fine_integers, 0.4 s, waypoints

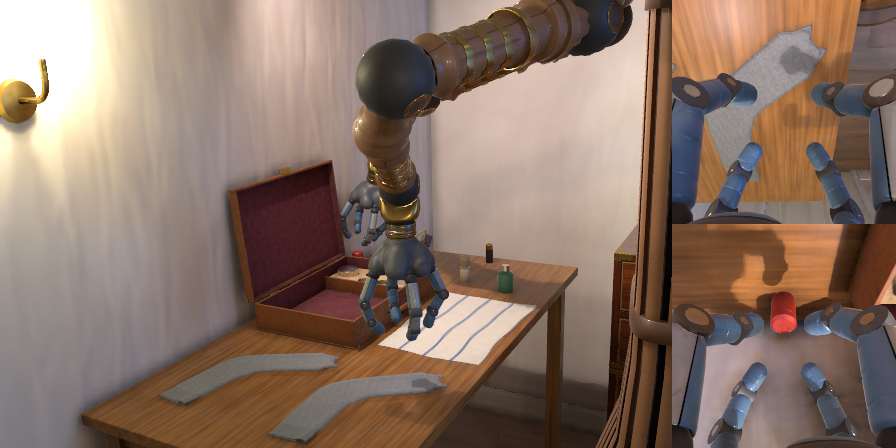R 788 -433 893, 31 -4 -95, 77 60 23, 63, tips 0 -41 179, 41 0 179, 0 41 179, -41 0 179. L 407 301 929, 0 0 -100, -82 -58 0, 80, tips 0 50 179, 49 0 179, 0 -49 179, -49 0 179. Base. Camera -35 1590 1484, 40 -88 -25, -92 -40 -5
78829,-43317,89307,12753,25297,1469,6265,0,-4124,17888,4135,-38,17873,-21,4101,17876,-4144,25,17908,40653,30102,92876,-27895,14416,69,7958,0,4984,17883,4937,12,17915,14,-4934,17869,-4948,20,17875,0,0,0

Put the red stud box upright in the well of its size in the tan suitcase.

79170,-43425,88572,12704,25180,1489,6301,0,-4131,17887,4183,-48,17884,-22,4167,17877,-4078,26,17900,40609,30170,92869,-27901,14415,68,7932,0,4982,17924,4969,12,17923,14,-4885,17872,-4899,-4,17890,-9,-9,-2
